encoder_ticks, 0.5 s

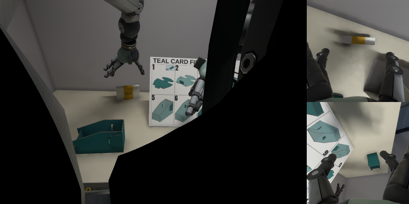R joints 104 23 -98 107 -64 8 9, 502 31 180, 8 33 -94, -98 21 -1, 102, tips 0 -60 145, 23 103 129, 0 59 146, -23 102 129. L joints 110 24 -127 65 -57 7 -119, 769 285 169, 40 12 -91, 29 -96 0, 126, tips 0 76 145, 23 -102 130, 0 -74 146, -23 -103 129. Torso joints 705. Base. Camera 101 178 409, 86 -4 -52, -1 -100 6
3231,2313,934,3265,1319,2144,2145,102,0,-60,145,23,103,129,0,59,146,-23,102,129,3300,2326,602,2791,1395,2125,690,126,0,76,145,23,-102,130,0,-74,146,-23,-103,129,705,0,0,2048

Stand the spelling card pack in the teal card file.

3227,2313,931,3265,1321,2139,2144,102,0,-61,145,23,103,129,0,59,147,-23,102,130,3200,2275,628,2634,1418,2128,623,126,0,76,145,23,-102,129,0,-73,147,-23,-103,129,708,0,0,2048
